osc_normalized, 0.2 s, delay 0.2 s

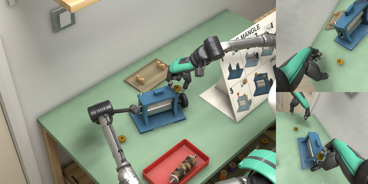R 560 36 969, 0 0 -100, 90 44 0, 12, tips 15 26 124, 15 64 125, 7 44 67, -10 41 60, -22 40 54. L 631 310 903, 0 0 -100, -82 57 0, 56, tips 15 -11 124, 21 -82 126, 4 -82 125, -13 -83 121, -28 -85 109. Base. Camera -108 850 1967, 52 -49 -70, -68 -74 1

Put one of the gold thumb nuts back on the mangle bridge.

[-0.004, 0.002, -0.006, 0.000, 0.000, 0.000, 1.00, 0.000, 0.000, 0.000, 0.000, 0.000, 0.000, 0.000, 0.000, 0.000, 0.000, 0.000, 0.000, 0.000, 0.000, 0.000, 0.000, 0.000, 0.000, 0.000, 0.000, 0.000, -0.17, 0.000, 0.000, 0.000, 0.000, 0.000, 0.000, 0.000, 0.000, 0.000, 0.000, 0.000, 0.000, 0.000, 0.000, 0.000, 0.000, 0.000, 0.000]
